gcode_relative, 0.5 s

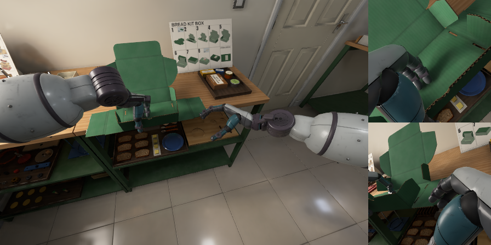R 597 -213 879, 2 86 -50, 99 7 15, 99, tips 21 -2 153, 30 118 155, 6 117 155. L 689 59 877, -8 2 -100, -96 25 9, 76, tips 21 -10 154, 31 -108 154, 5 -106 154. Base. Camera 231 -19 1320, 67 -16 -73, -23 -97 0

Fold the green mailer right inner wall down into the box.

T1 G91 G1 X-14.5 Y-9.9 Z-21.0 A5.2 B-4.3 C0.1 S116.6
T1 M100 (thumb) -0.1 -7.7 -1.1
T1 M100 (index) 0.1 7.2 0.0
T1 M100 (middle) 0.0 8.0 0.0
T2 G91 G1 X0.0 Y0.0 Z0.0 A0.0 B0.0 C0.0 S74.9
T2 M100 (index) -1.3 2.5 0.9
